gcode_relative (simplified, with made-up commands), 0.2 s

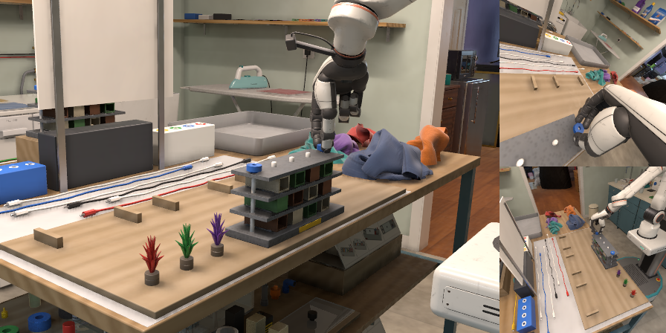R 519 -69 1013, 0 1 -100, 61 -79 0, 17, tips 20 46 176, 33 86 178, 9 83 176, -15 61 79, -32 59 72. Base. Camera -74 975 1233, 59 -78 -23, -79 -61 3

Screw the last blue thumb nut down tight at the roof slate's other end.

G91 G1 X-0.7 Y-0.2 Z-0.9 A0.3 B-0.1 C-20.0 S2.5
